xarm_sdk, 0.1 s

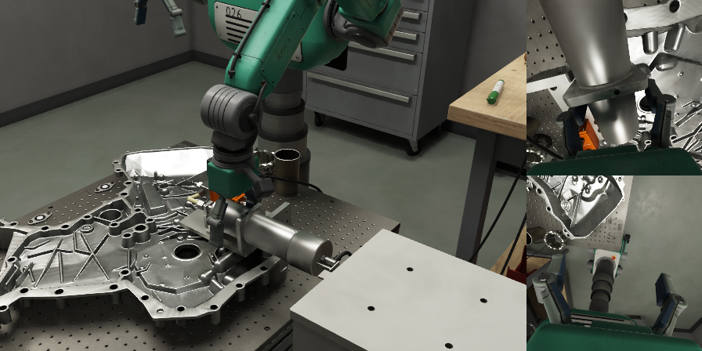R 401 4 304, 0 0 -100, 0 -100 0, 116. L 583 421 77, 0 1 -100, 100 8 0, 82. Camera 1194 1076 669, -63 -61 -48, -70 72 0
right.set_servo_cartesian([401.2, 4.1, 304.4, 179.9, 0.1, 0.0])
right.set_gripper_position(850)
left.set_servo_cartesian([582.7, 420.8, 77.3, -179.9, -0.4, 94.7])
left.set_gripper_position(601)

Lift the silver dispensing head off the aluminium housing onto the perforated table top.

right.set_servo_cartesian([401.1, 4.0, 304.6, 180.0, 0.1, 0.0])
left.set_servo_cartesian([582.4, 420.8, 73.4, -179.8, -0.3, 94.7])
left.set_gripper_position(308)
